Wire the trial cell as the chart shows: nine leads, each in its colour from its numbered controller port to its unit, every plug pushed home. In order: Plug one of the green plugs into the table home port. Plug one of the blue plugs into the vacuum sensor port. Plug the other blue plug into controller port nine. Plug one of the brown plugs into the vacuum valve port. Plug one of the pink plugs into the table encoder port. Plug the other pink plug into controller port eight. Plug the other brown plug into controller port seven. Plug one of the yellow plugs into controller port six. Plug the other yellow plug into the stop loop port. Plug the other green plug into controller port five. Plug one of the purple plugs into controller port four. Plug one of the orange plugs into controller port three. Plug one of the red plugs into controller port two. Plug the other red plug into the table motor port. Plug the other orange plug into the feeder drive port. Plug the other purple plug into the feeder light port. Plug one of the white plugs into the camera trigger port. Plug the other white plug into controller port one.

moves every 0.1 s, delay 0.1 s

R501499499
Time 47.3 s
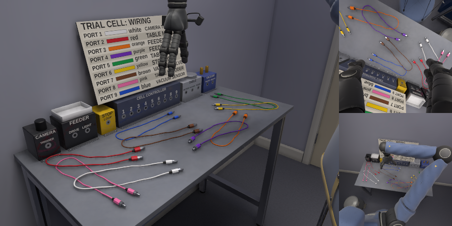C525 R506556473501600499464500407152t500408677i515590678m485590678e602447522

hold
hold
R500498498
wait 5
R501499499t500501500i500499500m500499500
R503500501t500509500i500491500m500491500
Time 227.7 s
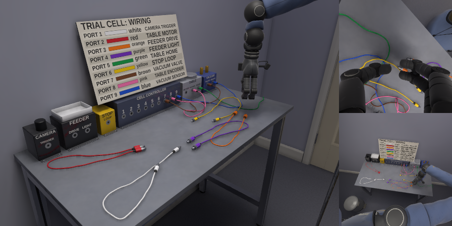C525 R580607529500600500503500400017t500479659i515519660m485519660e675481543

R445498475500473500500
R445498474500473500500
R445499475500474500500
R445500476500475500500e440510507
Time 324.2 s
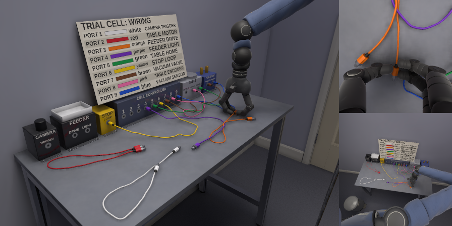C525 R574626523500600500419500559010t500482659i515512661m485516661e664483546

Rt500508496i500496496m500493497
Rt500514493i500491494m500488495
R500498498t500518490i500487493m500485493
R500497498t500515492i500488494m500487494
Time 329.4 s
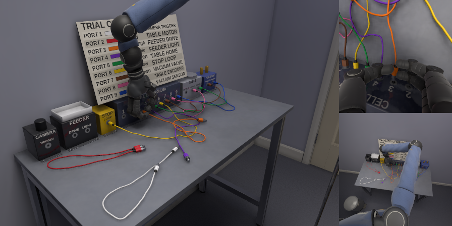C525 R475616501516597518441524423004t500485659i515509660m485512661e546476522

R497497503t500513492
R497498503
R496498503
R496497504t500516490i500488493m500486492
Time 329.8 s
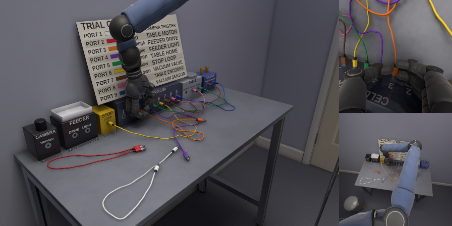C525 R474616502516597518441524423004t500485659i515509660m485513661e546476521

R495498504t500517489i500487492m500485491
R494498505t500518488i500486492m500484491
R494497506
R494498505
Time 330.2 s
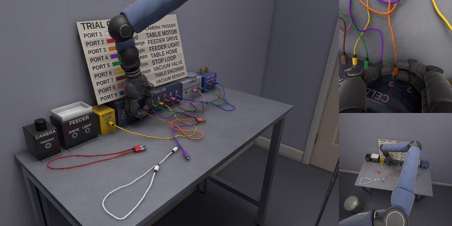C525 R473616504516597518441524423004t500485659i515509660m485513661e545476521

R493498506
R501498499
hold
hold
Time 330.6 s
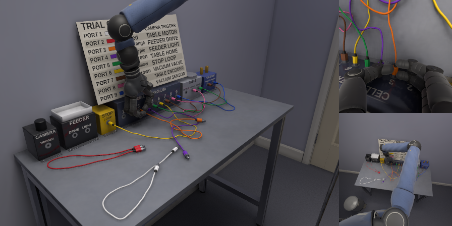C525 R473616504516597518440524423004t500485659i515509660m485513661e545476521

hold
hold
hold
hold
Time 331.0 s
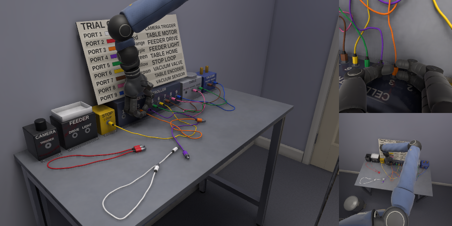C525 R473616504516597518441524423004t500485659i515509660m485513661e546476521

R501498499
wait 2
Rt500516490i500488493m500486492
Rt500507495i500497497m500494496
R501497499t500497498i500508499m500504498
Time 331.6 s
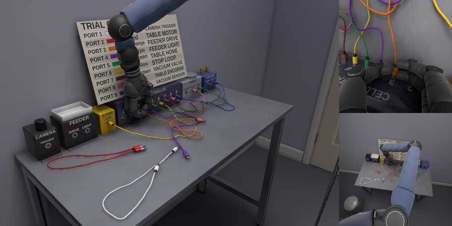C525 R473616504516597518441524423004t500485659i515509660m485513661e546476521

Rt500493499i500511500m500508499
Rt500492500i500512500m500508499
R501497497i500506501
R501493496t500498501m500502501
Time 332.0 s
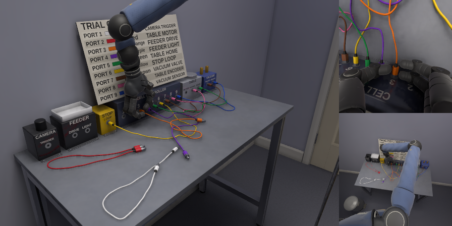C525 R473615504516597518441524423021t500478658i515521660m485521659e546476521

R502490494
R505490492t500501500
R508491488500499500500m500499500
R511488479500496500500
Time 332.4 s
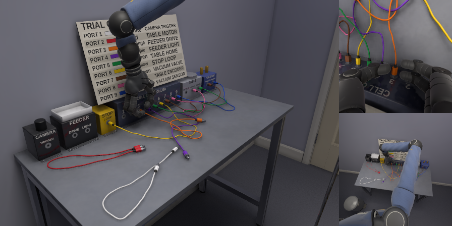C525 R475612500515597518441524423021t500478659i515521660m485521660e547474522

R511485469499492500500
R502486463498487501500e495490496
R491488460497482502500
R479492459495478501500
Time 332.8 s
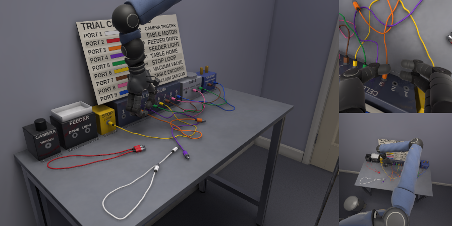C525 R475606486510598519457521412020t500478658i515521660m485521660e545469521

R472497459494475501500
R470498457494473501500e479499482
R471498456494473502500e478499481
R473498453494473501500e478501480
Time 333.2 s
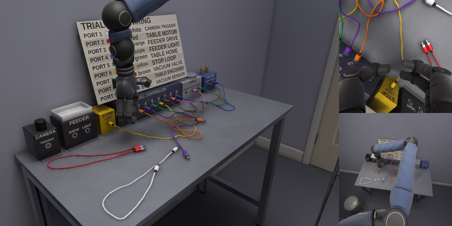C525 R462606467502599512495512401020t500478658i515521660m485521660e536468513

R475498452494473501500e479502480
R478501450494474500500e478505478
R479500450495476500500e477503476
R483504453496480499500e476507473
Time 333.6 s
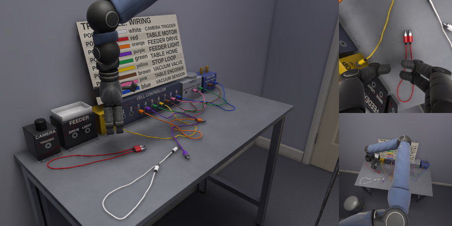C525 R452607445500600504534504406020t500478658i515521660m485521660e525468502

R486507459496485499500e479509475
R490507470497491500500
R494506482499496501500
R498505490499498500500
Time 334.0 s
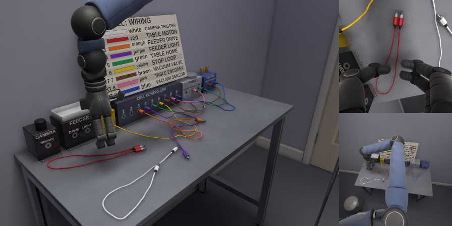C525 R447610432500600501548500412020t500478658i515521660m485521660e518471494

R499502495
hold
hold
hold
R501501499t500501500i500499500m500499500
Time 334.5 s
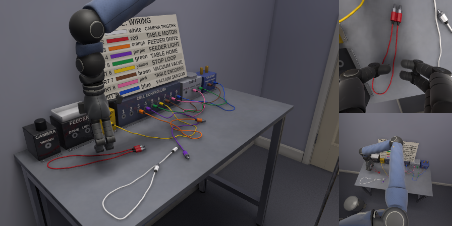C525 R447611431501600500549500413020t500478658i515521660m485521660e518472493

R502505499501501500500t500505498i500496498m500496498
R503511500501503500500t500501499i500499499m500498499
R503516500500505501500t500505498i500495498m500495498
R504519499500505501500t500500501i500500501m500499500
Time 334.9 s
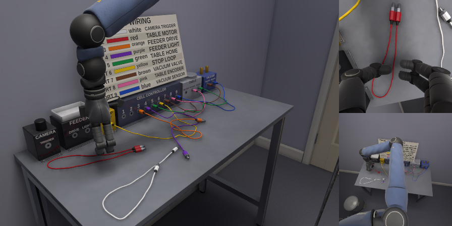C525 R447616431500600500545500411015t500481657i515518659m485518659e518476493

R505518499500504500500t500504499i500497499m500497499
R503512499500503500500t500499501i500500501m500500501
R502507499500502501500t500499501i500500501m500501501
R501506499
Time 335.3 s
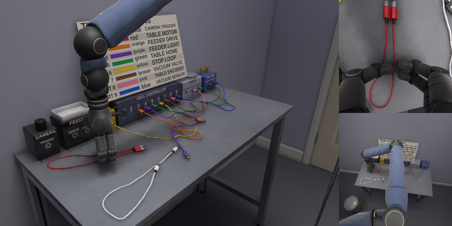C525 R448623431500600500541500409012t500482658i515517659m485516659e518481493

R501508499m500501501
R501508499
R501506499
R501503499
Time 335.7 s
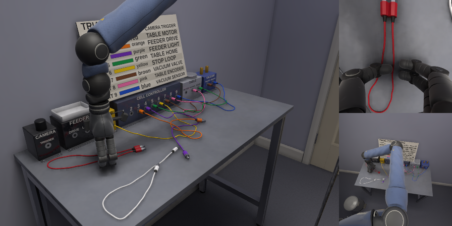C525 R449626431500600500541500409013t500481658i515517660m485517660e518483493

hold
hold
hold
Ri500501501m500501501
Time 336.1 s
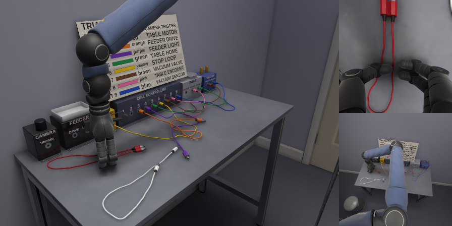C525 R449626431500600500541500409013t500481658i515517660m485517660e518483493

hold
hold
Rt500499501
hold
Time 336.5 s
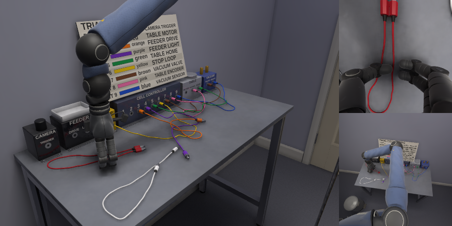C525 R449626431500600500541500409013t500481658i515517660m485517660e518483493

hold
R501500499501500499500t500505500i500496500m500496500
R501499498
Ri500495500m500495500
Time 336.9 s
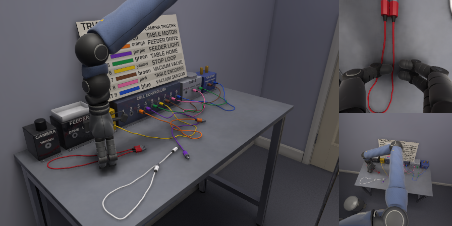C525 R449626431500600500541500409008t500485658i515515660m485515660e518483492

Rt500504500i500495500m500495500
hold
Rt500503500i500495500m500496500
R500499499t500504500i500495500m500496500
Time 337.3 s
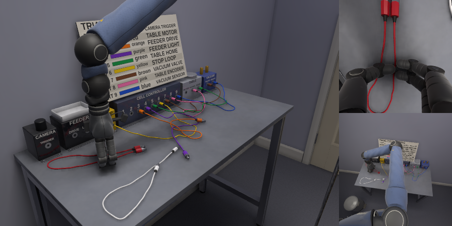C525 R449626431500600500541500409000t500488658i515510660m485510660e517483492

Rt500504500m500496500
R501497499t500504500i500495500m500496500
R501495498t500504500i500495500m500495500
R500494496t500505500
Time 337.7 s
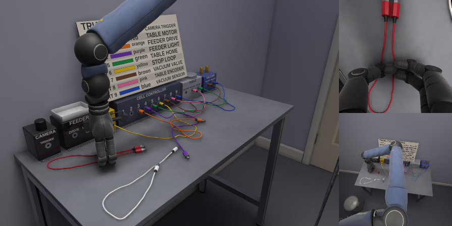C525 R449625431500600501541500409000t500491660i515506661m485507661e518483492

R500494493500499500500t500503498i500497498m500498499
R500492486500493500500t500506496i500495497m500495497
R499490479500485500500t500508494i500493495m500493496
R501493473500476500500i500493496
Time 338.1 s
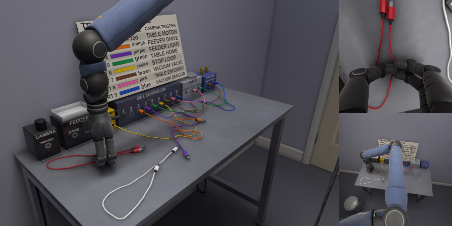C525 R448623425500600500551500414000t500492660i515506661m485506661e515481489

R503498470500472500500e485492479
R505503472500475500500
R506505477500480500500
R505504484500489500500
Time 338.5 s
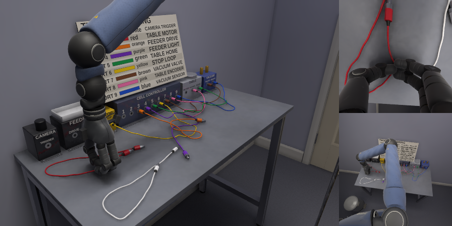C525 R450624414500600500579500439000t500492660i515505661m485505661e510478482

R503502491
R502501495
R501499497500500500500
hold
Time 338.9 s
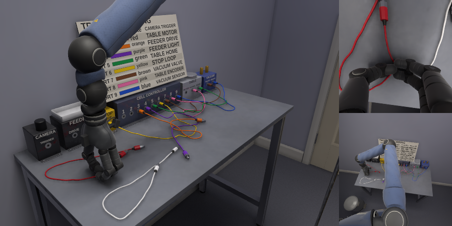C525 R451625412500600500581500441000t500492660i515505661m485505661e509478480

hold
R501499499
hold
Rt500504496i500497497m500498497
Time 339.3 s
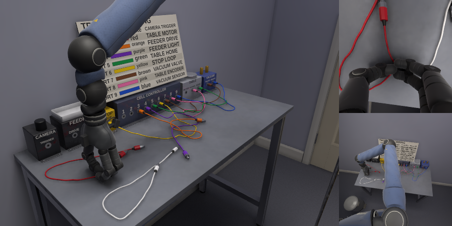C525 R451625411500600500581500441000t500492660i515505661m485505661e509478480

R500498499t500495498i500506499m500507499
Rt500488499i500514499m500514499
R500497500t500486500i500515500m500515500
R498497501m500510501
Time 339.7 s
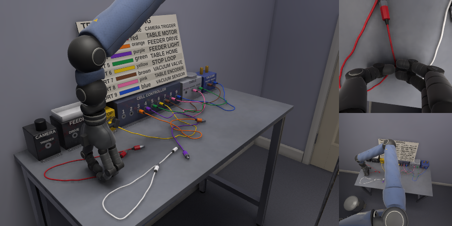C525 R451624412500600500581500441012t500482658i515516660m485516659e510478480

R495496503t500496500
R492493505i500501500
R489491507
R492491505
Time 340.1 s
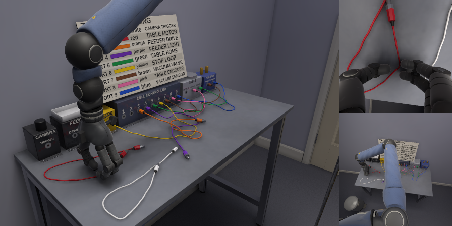C525 R447622414500600500581500441020t500478658i515521660m485520660e510477481

R498491501500499500500
R502487501501495500500
R505482503501489500500
R508478507500481500500e504477505
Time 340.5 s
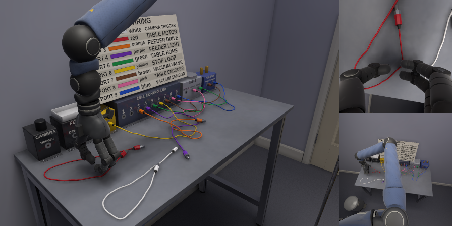C525 R447617416500600501585500448020t500478658i515521660m485520660e510472482

R510475512500473500500e506470507
R514478515500465499500
R516483516500460499500
R517490518500457499500
